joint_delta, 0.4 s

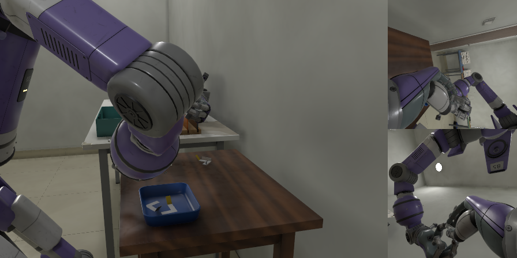R joints 84 31 -125 108 -102 -79 120, 374 68 208, 73 68 -4, -17 24 95, 10, tips 15 34 124, 24 59 125, 7 59 125, -11 42 60. L joints 66 41 -57 76 145 -82 18, 398 74 218, -77 -59 27, -45 79 42, 14, tips 15 -31 124, 24 -60 125, 7 -60 126, -10 -43 56. Torso joints 426. Base. Camera 256 -712 331, 21 95 -23, 98 -22 0

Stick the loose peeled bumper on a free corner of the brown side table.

R498516492517488496494501t500499500i500499500m500500500r501499503 L500500500501500501500487t501490497i499506498m500505497r500500500 B500500500
